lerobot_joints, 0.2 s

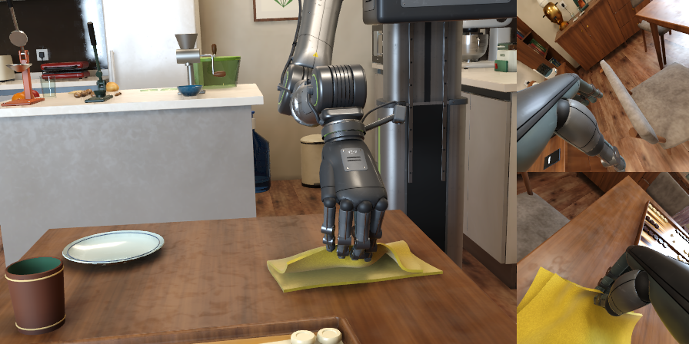R joints 30 17 73 18 -76 0, 717 -340 53, -20 -1 -98, 98 5 -20, 0, tips 17 44 148, 23 61 150, 6 57 149, -15 58 145, -32 60 130. L joints 31 12 96 9 -89 10, 729 266 197, 0 0 -100, -100 0 0, 114, tips 18 13 147, 25 -124 148, 5 -124 149, -15 -125 145, -33 -123 122. Torso joints 825. Camera 1608 -524 368, -98 4 -21, 5 100 -4
{"right_j1.pos": 29.6, "right_j2.pos": 17.3, "right_j3.pos": 72.6, "right_j4.pos": 17.6, "right_j5.pos": -76.1, "right_j6.pos": 0.5, "right_grip.pos": 0, "right_thumb_x.pos": 17.2, "right_thumb_y.pos": 44.0, "right_thumb_z.pos": 148.2, "right_index_x.pos": 23.4, "right_index_y.pos": 61.4, "right_index_z.pos": 149.8, "right_middle_x.pos": 5.6, "right_middle_y.pos": 57.4, "right_middle_z.pos": 149.4, "right_ring_x.pos": -14.6, "right_ring_y.pos": 57.7, "right_ring_z.pos": 144.9, "right_little_x.pos": -32.5, "right_little_y.pos": 60.2, "right_little_z.pos": 130.3, "left_j1.pos": 31.3, "left_j2.pos": 12.4, "left_j3.pos": 95.8, "left_j4.pos": 8.8, "left_j5.pos": -88.8, "left_j6.pos": 9.8, "left_grip.pos": 100, "left_thumb_x.pos": 17.9, "left_thumb_y.pos": 12.6, "left_thumb_z.pos": 147.0, "left_index_x.pos": 25.1, "left_index_y.pos": -124.1, "left_index_z.pos": 148.4, "left_middle_x.pos": 4.7, "left_middle_y.pos": -124.5, "left_middle_z.pos": 149.1, "left_ring_x.pos": -14.9, "left_ring_y.pos": -125.3, "left_ring_z.pos": 144.7, "left_little_x.pos": -33.4, "left_little_y.pos": -123.0, "left_little_z.pos": 122.4, "t1.pos": 825.1}

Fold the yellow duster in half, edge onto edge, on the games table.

{"right_j1.pos": 29.8, "right_j2.pos": 16.7, "right_j3.pos": 69.3, "right_j4.pos": 16.9, "right_j5.pos": -72.5, "right_j6.pos": -0.3, "right_grip.pos": 0, "right_thumb_x.pos": 22.1, "right_thumb_y.pos": 80.2, "right_thumb_z.pos": 131.5, "right_index_x.pos": 23.2, "right_index_y.pos": 39.4, "right_index_z.pos": 139.8, "right_middle_x.pos": 5.9, "right_middle_y.pos": 47.6, "right_middle_z.pos": 143.6, "right_ring_x.pos": -14.6, "right_ring_y.pos": 58.2, "right_ring_z.pos": 144.9, "right_little_x.pos": -32.3, "right_little_y.pos": 61.0, "right_little_z.pos": 130.3, "left_j1.pos": 31.3, "left_j2.pos": 12.4, "left_j3.pos": 95.8, "left_j4.pos": 8.9, "left_j5.pos": -88.8, "left_j6.pos": 9.8, "left_grip.pos": 100, "left_thumb_x.pos": 17.9, "left_thumb_y.pos": 12.6, "left_thumb_z.pos": 147.0, "left_index_x.pos": 25.1, "left_index_y.pos": -124.1, "left_index_z.pos": 148.4, "left_middle_x.pos": 4.7, "left_middle_y.pos": -124.5, "left_middle_z.pos": 149.1, "left_ring_x.pos": -14.9, "left_ring_y.pos": -125.3, "left_ring_z.pos": 144.7, "left_little_x.pos": -33.4, "left_little_y.pos": -123.0, "left_little_z.pos": 122.4, "t1.pos": 825.1}
